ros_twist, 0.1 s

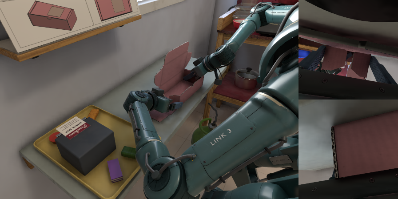R 476 -112 21, 71 3 -70, -4 100 0, 10. L 440 90 20, 4 -90 -44, 100 4 1, 101. Base. Camera 68 621 475, 54 -61 -58, -76 -65 -2

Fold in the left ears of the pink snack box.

right_twist: {linear: {x: 0.005, y: -0.002, z: 0.003}, angular: {x: 0.02, y: -0.09, z: 0.01}}
right_gripper: {position: 0.008}
left_twist: {linear: {x: 0.000, y: 0.000, z: 0.000}, angular: {x: 0.00, y: 0.00, z: 0.00}}
left_gripper: {position: 0.100}
cmd_vel: {linear: {x: 0.000, y: 0.000}, angular: {z: 0.00}}
